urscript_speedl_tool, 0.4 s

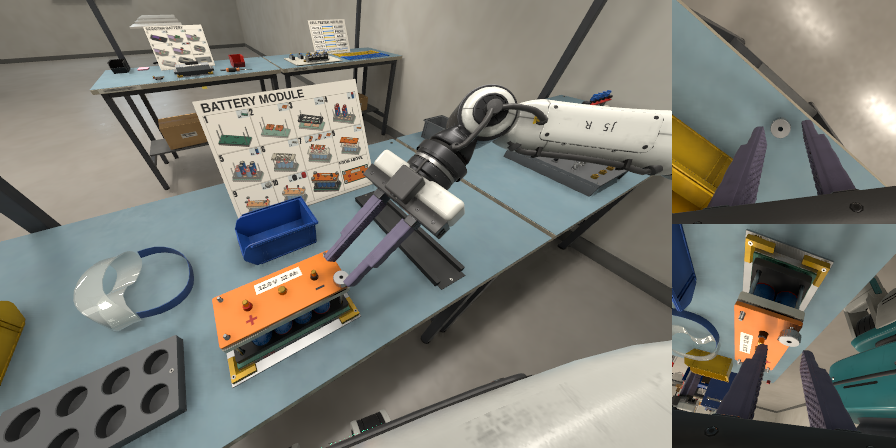R 12 280 190, -64 67 -38, 59 11 -80, 38. L -745 380 85, 0 100 0, -98 0 20, 41. Base. Camera 426, 0 71 70, 100 0 0

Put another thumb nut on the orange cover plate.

speedl(in_tool([-0.002, 0.000, 0.005, -0.15, 0.47, -0.67]), a=5) # right
rq_move(180) # right
speedl(in_tool([0.000, 0.000, 0.000, 0.00, 0.00, 0.00]), a=5) # left
rq_move(173) # left
set_base([0.000, 0.000, 0.000])
